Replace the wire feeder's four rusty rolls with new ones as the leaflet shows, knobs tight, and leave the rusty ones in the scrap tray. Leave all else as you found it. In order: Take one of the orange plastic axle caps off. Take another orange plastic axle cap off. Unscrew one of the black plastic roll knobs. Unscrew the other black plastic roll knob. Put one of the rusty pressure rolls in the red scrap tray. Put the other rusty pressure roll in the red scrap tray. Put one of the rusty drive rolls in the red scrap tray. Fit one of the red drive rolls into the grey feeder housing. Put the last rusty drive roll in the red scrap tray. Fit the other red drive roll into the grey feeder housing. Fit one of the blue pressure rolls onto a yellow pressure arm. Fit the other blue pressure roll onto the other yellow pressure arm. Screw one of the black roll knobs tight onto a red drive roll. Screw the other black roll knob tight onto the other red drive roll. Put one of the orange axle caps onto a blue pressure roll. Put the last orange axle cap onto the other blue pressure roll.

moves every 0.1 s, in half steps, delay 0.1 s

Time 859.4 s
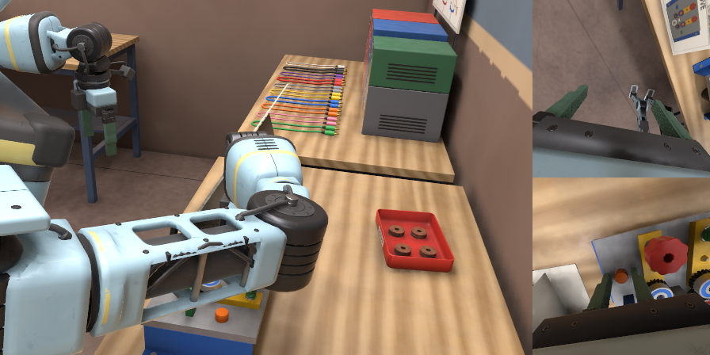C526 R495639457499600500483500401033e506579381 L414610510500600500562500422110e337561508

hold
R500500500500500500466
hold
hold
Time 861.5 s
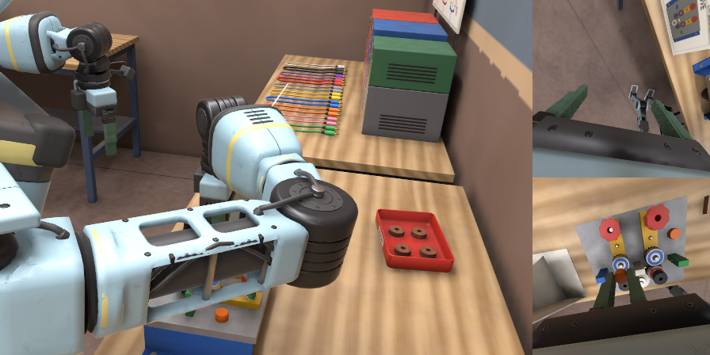C526 R484621446499600501483501401021e513571374 L414610510500600500562500422110e337562508

R499536502
R499538502
R500528500
R500522500
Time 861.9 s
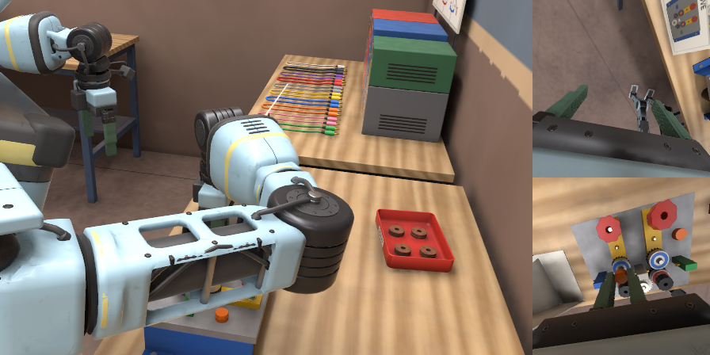C526 R484626446500600500483500401021e512574374 L414610510500600500562500422110e337562508

R500520500
R500518500
R500516500
R500518500
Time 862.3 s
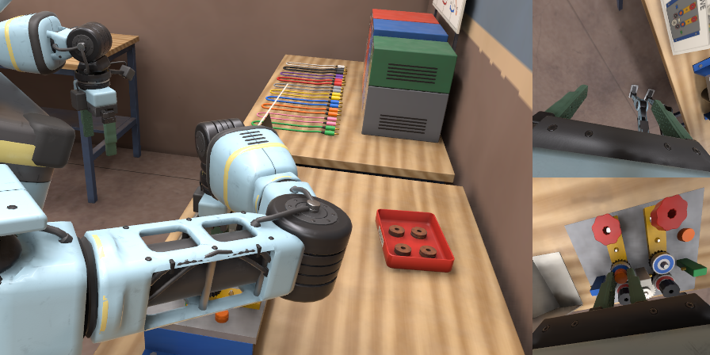C526 R484630446500600501483501401021e512577374 L414610510500600500562500422110e337561508

R500520500
R500520500
R499520502
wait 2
R499512502
R499506502
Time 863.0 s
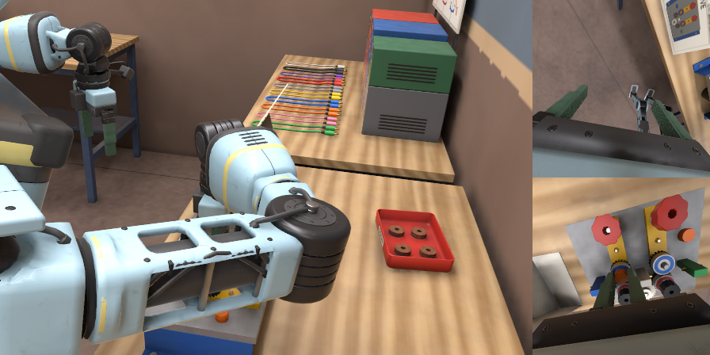C526 R484631446500600501483501401021e512577374 L414610510500600500562500422110e337562508

R499500502
R499496502
hold
hold
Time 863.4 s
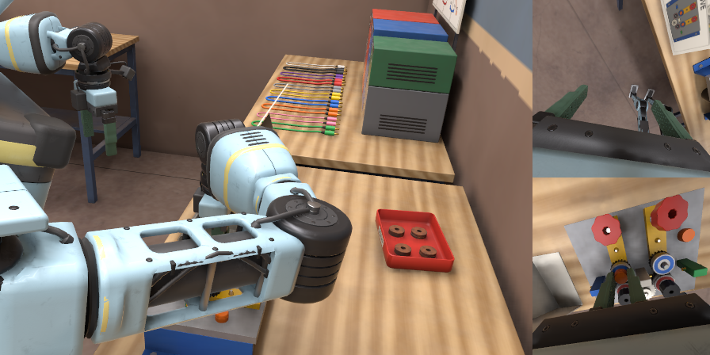C526 R484631446500600500483500401021e512577374 L414610510500600500562500422110e337562508

R499494502500500500513
hold
hold
hold
R501498498
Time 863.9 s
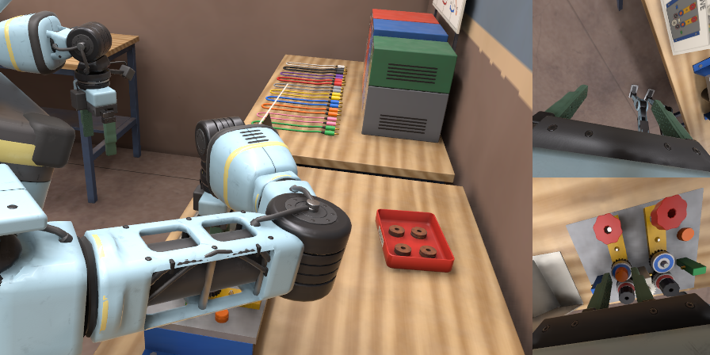C526 R484630446500600500483500401034e512577374 L414610510500600500562500422110e337561508

R500490500e503488499
R500478500e502482501
R500468500e502480501
R501466486
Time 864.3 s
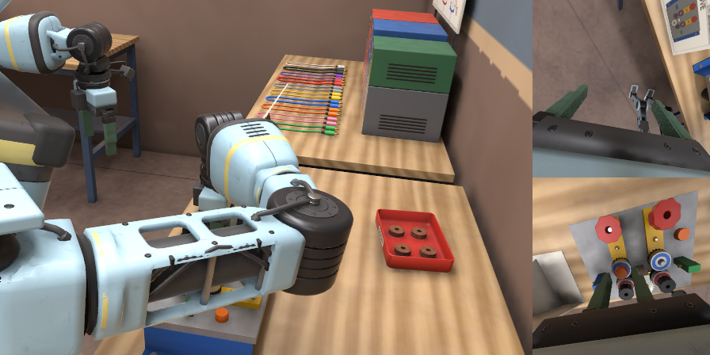C526 R484626446500600500483500401034e512574374 L414610510500600500562500422110e337561508

R505470461
R508478436
R510490416
R511500408
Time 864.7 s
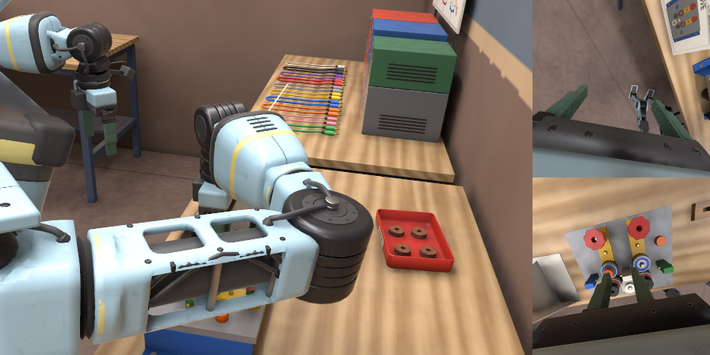C526 R485621436500600501483501401034e516572368 L414610510500600500562500422110e337561508

R511500408
R508500419e523498427
R507502440e515496446
R503502465
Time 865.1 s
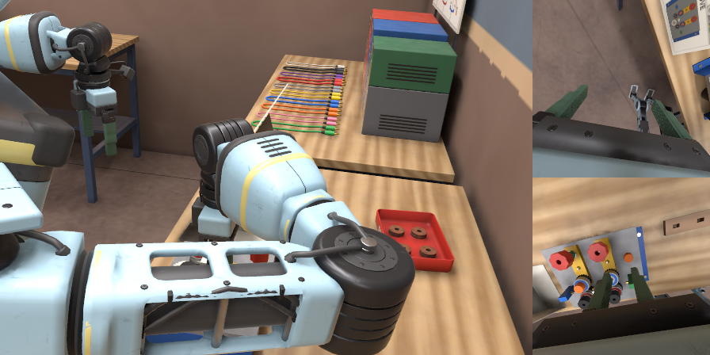C526 R487621417500600501483501401034e523572351 L414610510500600500562500422110e337561508

hold
hold
R500500500
hold
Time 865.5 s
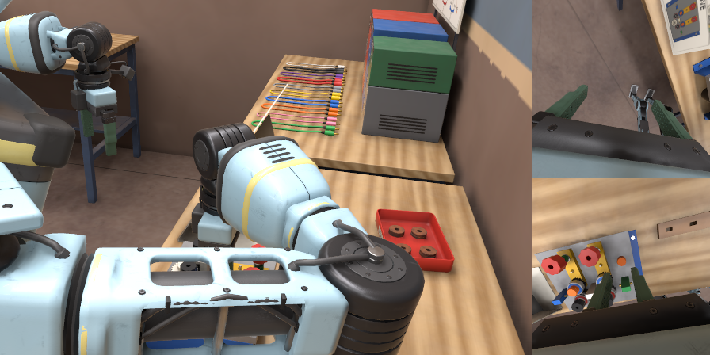C526 R488621414500600501483500401034e524572347 L414610510500600500562500422110e337562508

R500514500
R500540500
R500556500499500502500
R500560500
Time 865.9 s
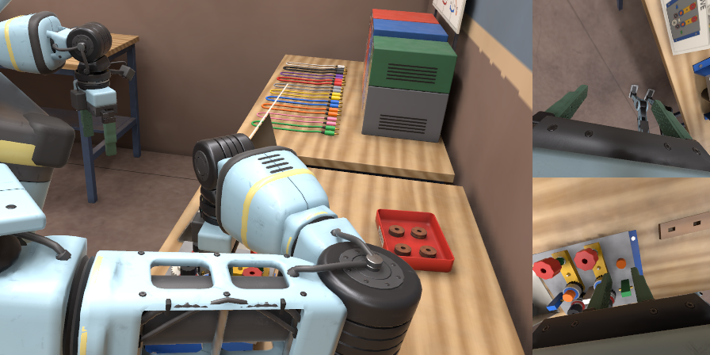C526 R488626414500600500483500401034e523574346 L414610510500600500562500422110e337561508

R500554500
R498544499
R498532499
R499522502
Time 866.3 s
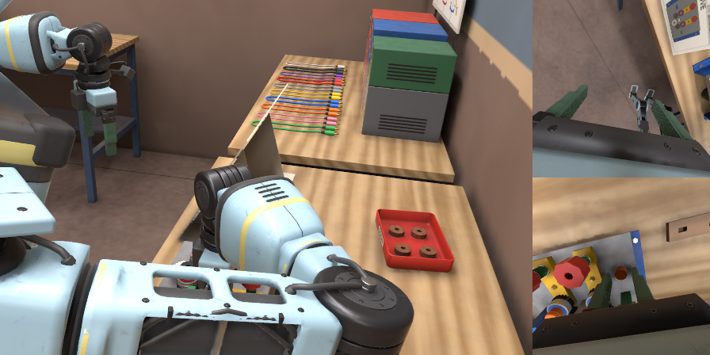C526 R488637414499600500483500401034e522581346 L414610510500600500562500422110e337562508

R499512502
R500504500
hold
hold
R500500500500500500466
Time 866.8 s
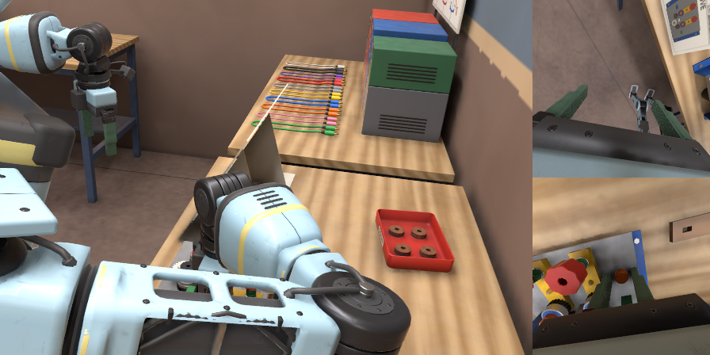C526 R488639414499600500483500401034e522582346 L414610510500600500562500422110e337562508

hold
hold
hold
R500492500
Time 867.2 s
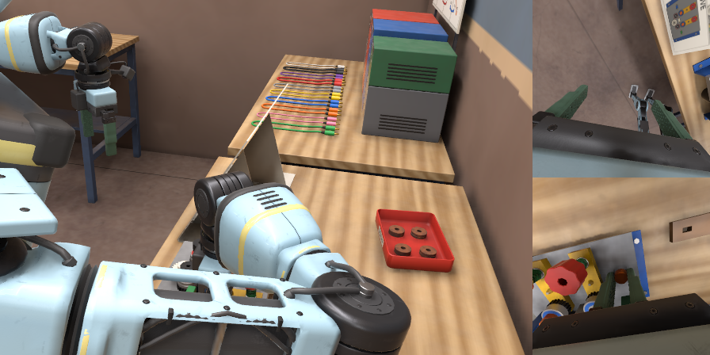C526 R488639414499600500483500401021e522582346 L414610510500600500562500422110e337562508

R500480500e504482500
R500464500
R500450500
R499440502
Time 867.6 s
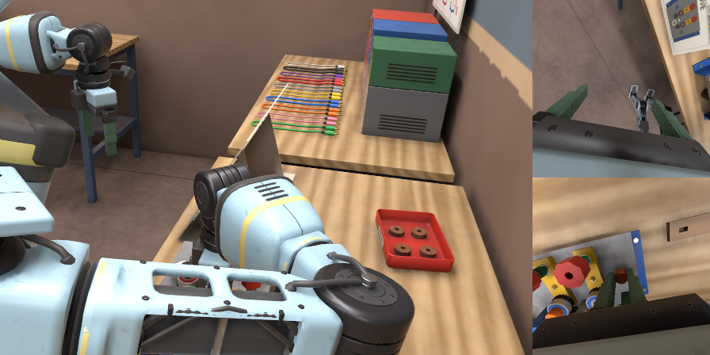C526 R488635414499600500483500401021e523579346 L414610510500600500562500422110e337561508

R496434509
R487444527
R476470555
R473490562
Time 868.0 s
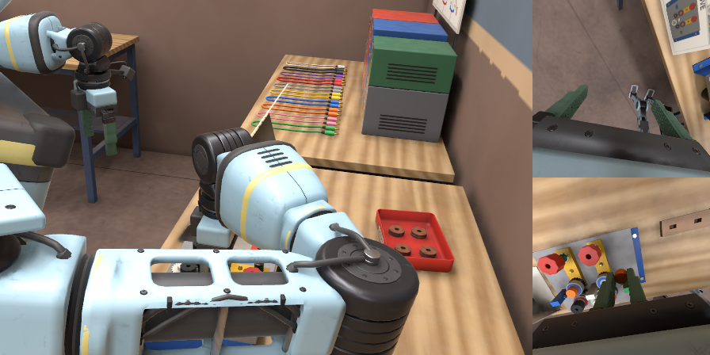C526 R486622417499600500483500401021e523573350 L414610510500600500562500422110e337561508

R476498551e484492552
R486500531
hold
hold
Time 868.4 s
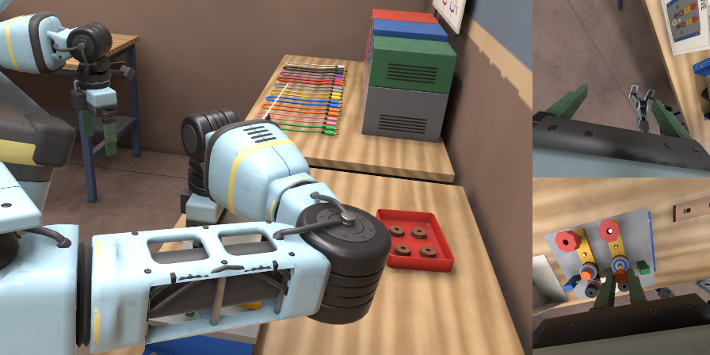C526 R481621428499600500483500401021e519572361 L414610511500600500562500422110e337562508

R500500500
hold
hold
R500518500
R500536500501500498500
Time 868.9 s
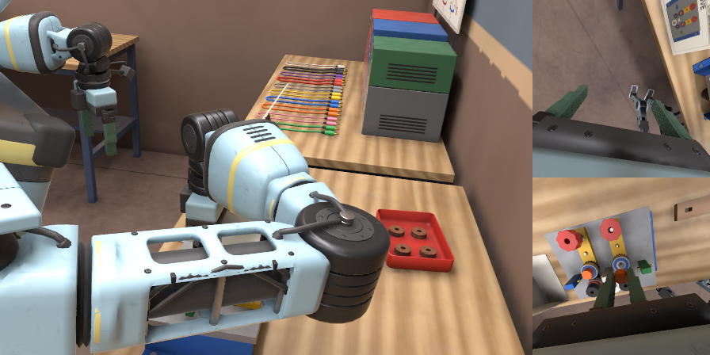C526 R481621428499600500483500401021e519572361 L414610510500600500562500422110e337562508

R498538499
R498528499
R500520500
R500520500
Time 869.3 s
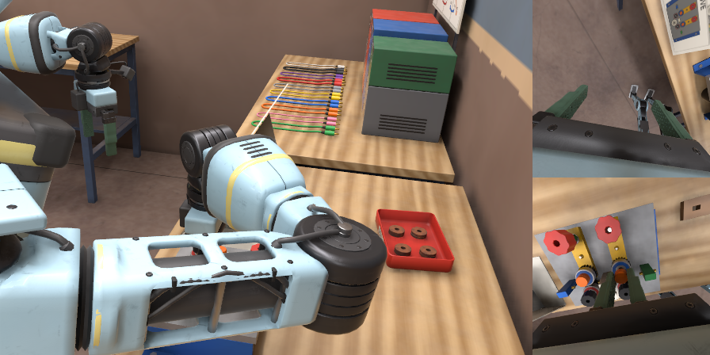C526 R481628428500600500483500401021e519576361 L414610510500600500562500422110e337562508

R500518500
R500516500
R499516502
R500520500
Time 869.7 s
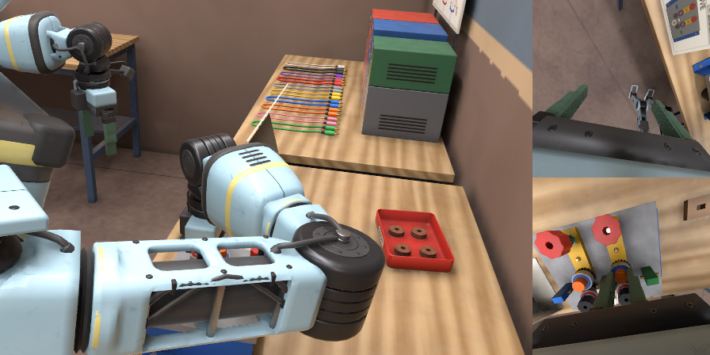C526 R481631428500600501483501401021e519577361 L414610510500600500562500422110e337561508

hold
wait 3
R499512502
R499504502
R499500502
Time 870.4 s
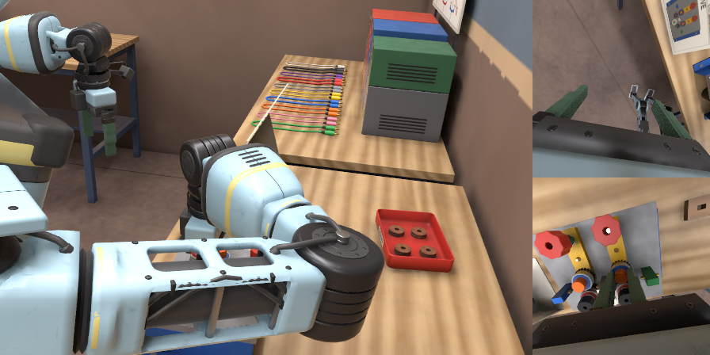C526 R481631428500600500483500401021e519578361 L414610510500600500562500422110e337562508

R499494502
hold
hold
R499494502502500501510
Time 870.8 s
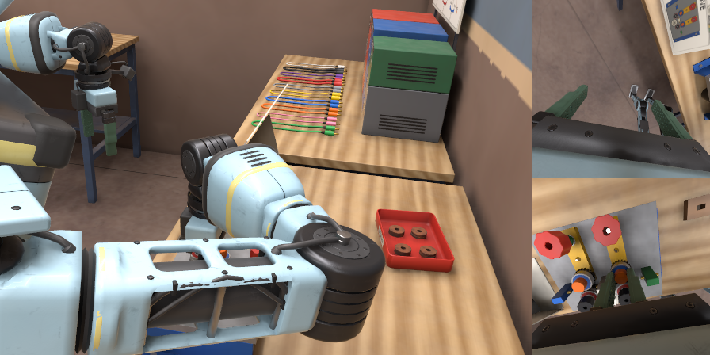C526 R481631428500600500483500401021e519578361 L414610510500600500562500422110e337562508

R499494502502500501509
hold
hold
R501498498
R501490498
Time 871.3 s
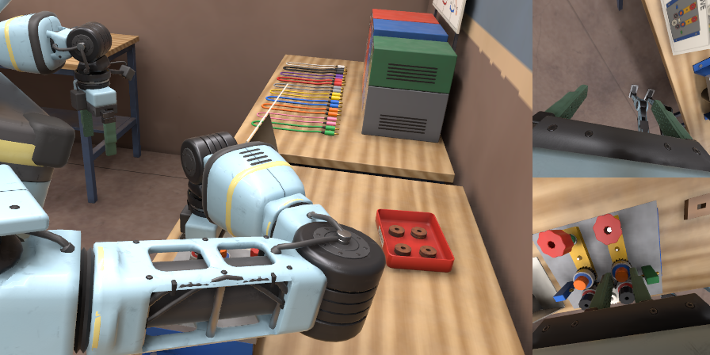C526 R481630428499600501483501401030e519578361 L414610510500600500562500422110e337561508

R500478500
R500466500
R503458488
R507454466e513470473
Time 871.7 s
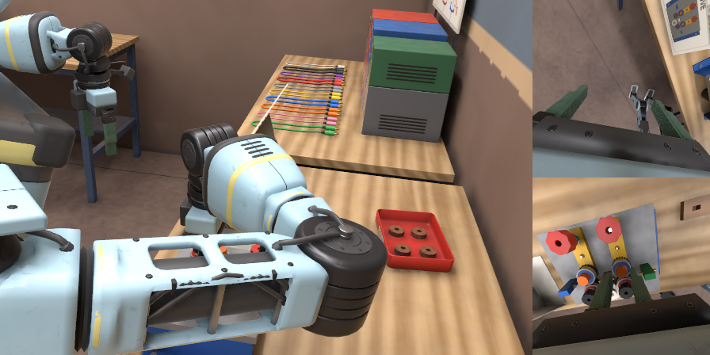C526 R481625428499600501483501401030e519575361 L414610510500600500562500422110e337562508

R515452441498500499500
R520452422
R523456410
R522456406
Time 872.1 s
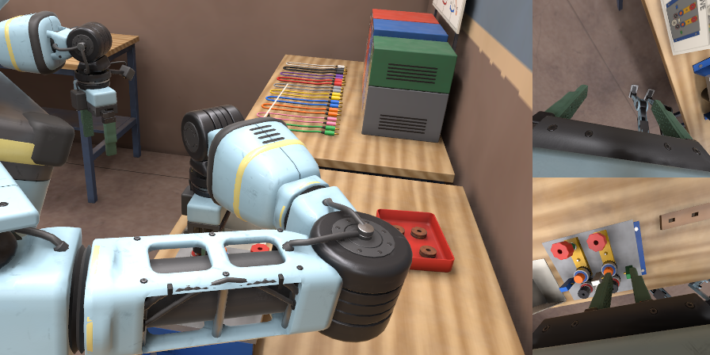C526 R484615417500600501483501401030e523569351 L414610510500600500562500422110e337561508

R522456407
R523458410
R520464422
R515472441
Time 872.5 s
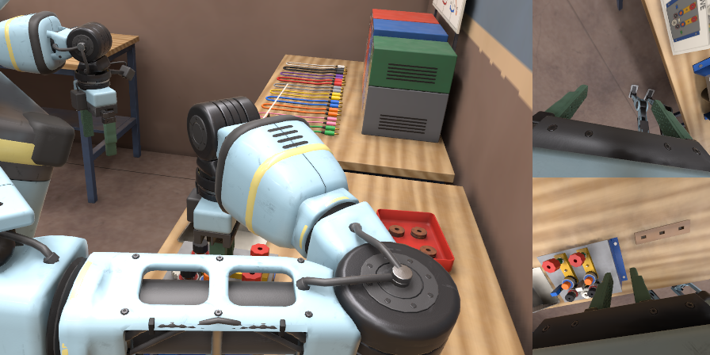C526 R489605397500600501483501401030e526565330 L414610510500600500562500422110e337561507

R508482464
R503494486
hold
hold
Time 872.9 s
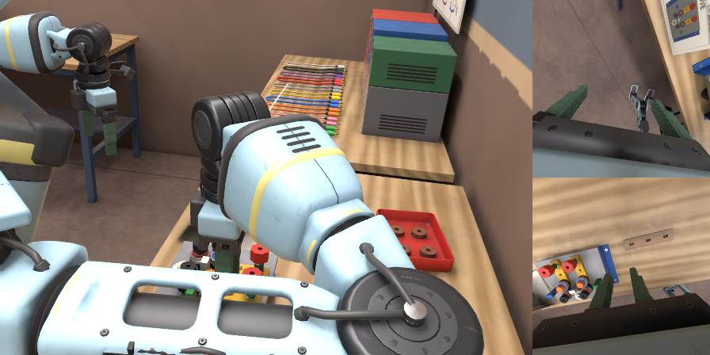C526 R491601388500600501483501401030e525563321 L414610510500600500562500422110e337561507

R500500500
hold
hold
hold
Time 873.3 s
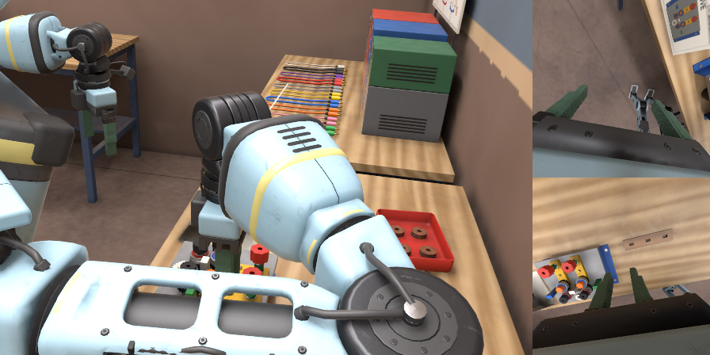C526 R491601388500600500483500401030e525563321 L414610510500600500562500422110e337561508

hold
hold
hold
hold
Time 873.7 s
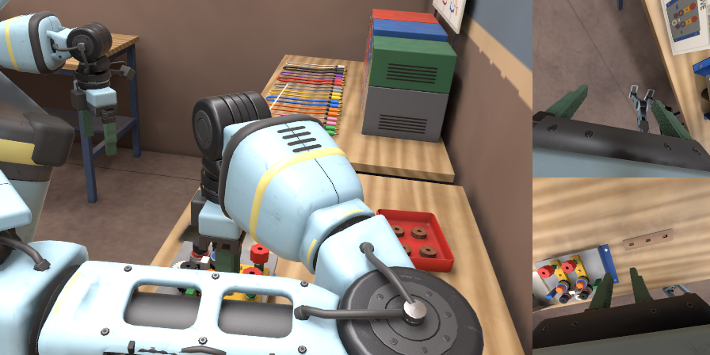C526 R491601388500600500483500401030e525563321 L414610510500600500562500422110e337561508

done
